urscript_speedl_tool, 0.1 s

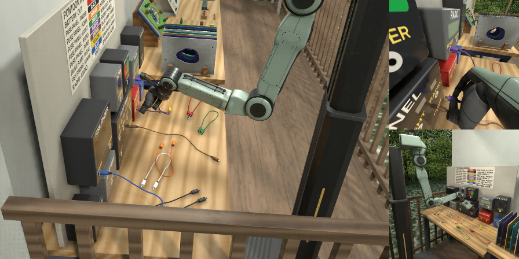R -175 847 1432, -51 85 -12, 6 17 98, 1, tips 23 41 129, 25 68 131, 8 54 76, -14 52 68. Base. Camera 964, 3 54 84, 100 -6 0

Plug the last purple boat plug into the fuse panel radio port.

speedl(in_tool([0.046, -0.004, 0.020, -0.02, 0.00, 0.08]), a=5)
rq_move(255)
set_thumb([0.000, 0.000, 0.000])
set_index([0.000, 0.000, 0.000])
set_middle([0.000, 0.000, 0.000])
set_ring([0.000, 0.000, 0.000])
set_base([0.000, 0.000, 0.00])
